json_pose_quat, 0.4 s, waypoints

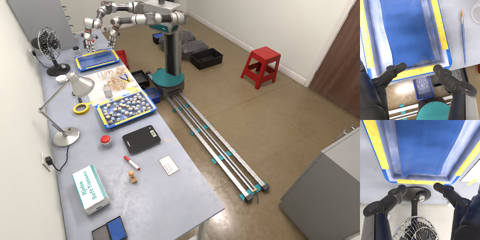R 806 -344 147, 39 -11 -91, 28 96 0, 50, tips 0 -34 145, 23 103 129, 0 33 147, -23 101 130. L 601 -236 147, 36 -34 -87, -68 -73 0, 49, tips 0 34 145, 23 -102 129, 0 -33 147, -23 -103 129. Base. Camera 1837 1435 1084, -57 -39 -72, -56 83 0
{"right": {"position": [0.806, -0.344, 0.147], "rotation": [0.208, 0.140, 0.968, -0.028], "gripper": 0.050, "thumb": [0.000, -0.034, 0.145], "index": [0.023, 0.103, 0.129], "middle": [0.000, 0.033, 0.147], "ring": [-0.023, 0.101, 0.130]}, "left": {"position": [0.601, -0.236, 0.147], "rotation": [0.095, 0.898, -0.356, 0.241], "gripper": 0.049, "thumb": [0.000, 0.034, 0.145], "index": [0.023, -0.102, 0.129], "middle": [0.000, -0.033, 0.147], "ring": [-0.023, -0.103, 0.129]}, "base": [0.000, 0.000, 0.000]}

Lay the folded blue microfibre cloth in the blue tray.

{"right": {"position": [0.784, -0.315, 0.179], "rotation": [0.174, 0.160, 0.971, -0.027], "gripper": 0.069, "thumb": [0.000, -0.045, 0.145], "middle": [0.000, 0.043, 0.147], "ring": [-0.023, 0.103, 0.129]}, "left": {"position": [0.595, -0.215, 0.180], "rotation": [0.078, 0.915, -0.329, 0.219], "gripper": 0.070, "thumb": [0.000, 0.045, 0.145], "index": [0.023, -0.103, 0.129], "middle": [0.000, -0.043, 0.147], "ring": [-0.023, -0.104, 0.128]}}
